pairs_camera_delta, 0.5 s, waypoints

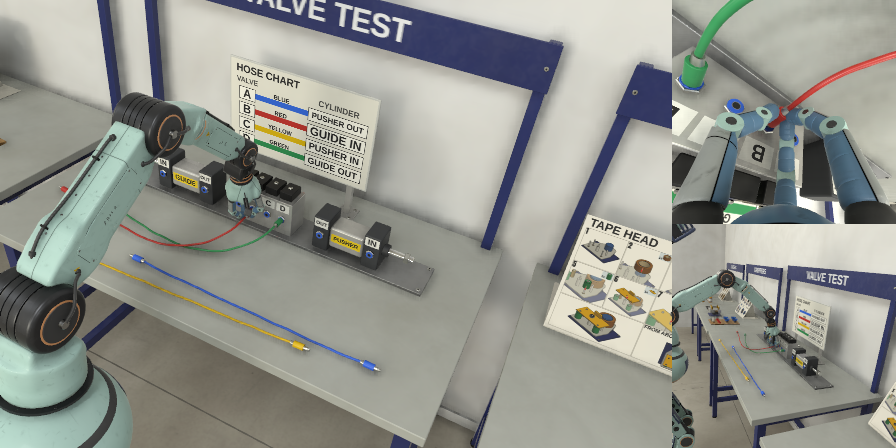R -250 -33 1600, -5 58 81, -96 -25 12, 7, tips 0 -15 148, 6 8 146, -6 8 147. Base. Camera 1032, 11 -79 -60

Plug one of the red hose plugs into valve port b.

position x=+3 y=-4 z=+6 rotation rx=+0.5 ry=+0.0 rz=-0.3 grip=-1 thumb thumb_x=+0 thumb_y=+26 thumb_z=-16 index index_x=-9 index_y=-19 index_z=-10 middle middle_x=+9 middle_y=-19 middle_z=-10 | base forward=+0 left=+0 turn_left=+0.0
